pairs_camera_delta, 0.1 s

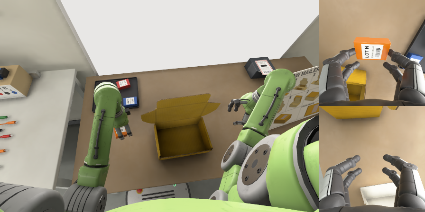R 363 47 733, -17 51 84, -14 -86 49, 53, tips 18 -34 147, 18 35 146, -18 35 146, -18 -35 147. L -162 95 711, 1 50 87, -35 -81 47, 71, tips 18 43 147, 18 -44 147, -18 -39 147, -18 38 146. Base. Camera 1509, 0 -50 -87

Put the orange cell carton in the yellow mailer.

R: position x=+0 y=+0 z=+0 grip=-1 thumb thumb_x=+0 thumb_y=-1 thumb_z=+0 index index_x=+0 index_y=+0 index_z=+0 middle middle_x=+0 middle_y=+0 middle_z=+0 ring ring_x=+0 ring_y=+0 ring_z=+0 | L: position x=+20 y=+17 z=-16 rotation rx=-1.1 ry=+0.5 rz=+4.9 grip=-15 thumb thumb_x=+0 thumb_y=-5 thumb_z=+0 index index_x=+0 index_y=+6 index_z=+0 middle middle_x=+0 middle_y=+1 middle_z=+0 ring ring_x=+0 ring_y=+0 ring_z=+0 | base forward=+0 left=+0 turn_left=+0.0
